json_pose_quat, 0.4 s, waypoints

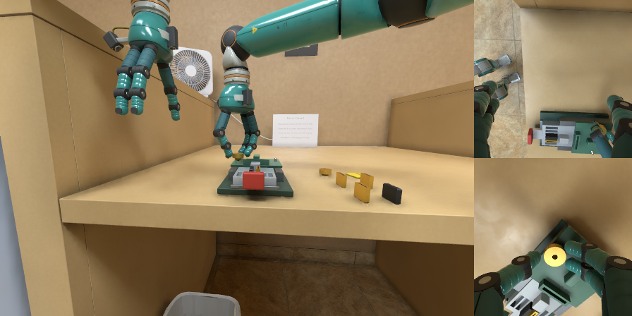R 616 -172 918, 0 0 -100, 32 -95 0, 29, tips 0 -23 146, 12 22 147, -12 22 147. L 561 -4 1001, 0 0 -100, 90 -43 0, 126, tips 0 75 145, 12 -74 147, -12 -74 147. Head -18 8. Camera 183 -29 965, 94 -31 -14, -31 -95 0
{"right": {"position": [0.616, -0.172, 0.918], "rotation": [0.000, 0.987, 0.163, -0.001], "gripper": 0.029, "thumb": [0.000, -0.023, 0.146], "index": [0.012, 0.022, 0.147], "middle": [-0.012, 0.022, 0.147]}, "left": {"position": [0.561, -0.004, 1.001], "rotation": [0.000, 0.845, 0.535, -0.002], "gripper": 0.126, "thumb": [0.000, 0.075, 0.145], "index": [0.012, -0.074, 0.147], "middle": [-0.012, -0.074, 0.147]}, "head": [-0.319, 0.142]}

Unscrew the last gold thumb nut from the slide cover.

{"right": {"position": [0.618, -0.172, 0.918], "rotation": [0.000, 0.966, -0.259, -0.001], "gripper": 0.028, "index": [0.012, 0.022, 0.146], "middle": [-0.012, 0.021, 0.146]}, "left": {"rotation": [0.000, 0.845, 0.534, -0.002]}}
